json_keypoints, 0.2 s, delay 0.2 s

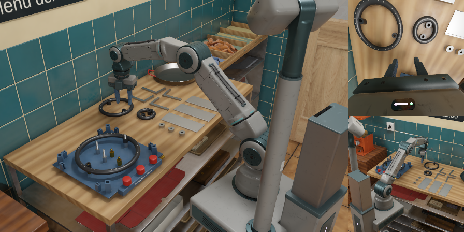R 691 122 103, 1 0 -100, -84 -55 -1, 45. Base. Camera -450 825 845, 64 -56 -53, -65 -76 0
{"arm": {"points": [690.4, 122.0, 223.3, 718.5, 139.8, 103.6, 664.4, 104.5, 103.0]}, "base": [0.0, 0.0, 0.000]}

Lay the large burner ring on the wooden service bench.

{"arm": {"points": [610.8, 171.3, 231.5, 622.3, 202.0, 111.6, 600.0, 141.3, 111.3]}, "base": [0.0, 0.1, 0.000]}
